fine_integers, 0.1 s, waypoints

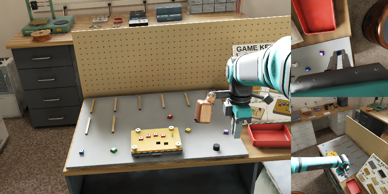R 600 -291 806, 0 1 -100, -92 38 0, 14. Base. Camera -30 287 1412, 81 -34 -49, -42 -91 -6
59969,-29064,80578,-17388,26092,36,1449,0,0,0

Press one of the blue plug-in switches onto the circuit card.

61227,-26340,80578,-17354,26166,33,886,-43,-32,2
